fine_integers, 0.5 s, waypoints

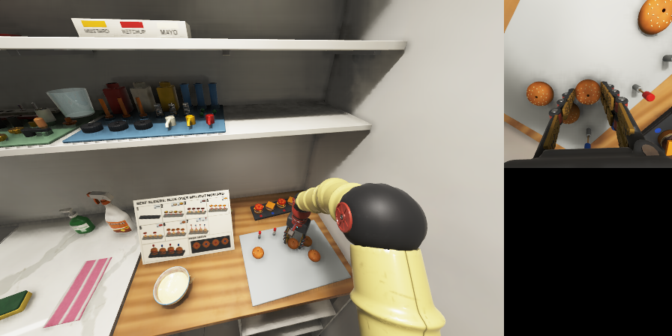R 532 -36 33, 0 0 -100, 59 81 0, 55. Base. Camera 66 188 807, 82 -3 -57, -4 -100 0
53242,-3615,3335,-9722,-29852,25,5499,0,0,0

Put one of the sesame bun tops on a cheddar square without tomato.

57238,-4469,9747,-9730,-29866,0,5157,12,-43,-4
